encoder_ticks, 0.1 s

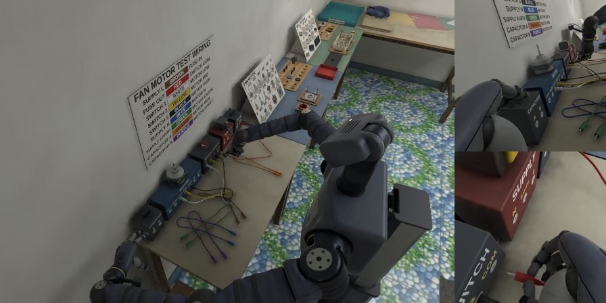R joints 56 60 -77 86 -132 66 -34, 587 -422 35, 46 32 -83, -10 -91 -41, 1, tips 17 34 107, 19 55 108, 6 44 67, -10 41 60, -21 40 54. L joints 64 32 -56 28 132 -85 -75, 638 243 153, -16 -58 -80, -44 76 -47, 96, tips 15 12 123, 21 -106 124, 4 -106 125, -13 -107 122, -28 -104 102. Torso joints 732. Camera 188 613 1166, 25 -67 -70, -93 -37 1
2686,2728,1168,3026,549,2796,1656,1,17,34,107,19,55,108,6,44,67,-10,41,60,-21,40,54,2780,2408,1409,2371,3553,1080,1194,96,15,12,123,21,-106,124,4,-106,125,-13,-107,122,-28,-104,102,732

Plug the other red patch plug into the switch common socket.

2685,2731,1172,3021,559,2784,1648,0,18,37,106,20,50,106,6,44,68,-10,42,59,-21,40,54,2780,2408,1409,2372,3553,1080,1194,96,15,12,123,21,-106,124,4,-106,125,-13,-107,122,-28,-104,102,732
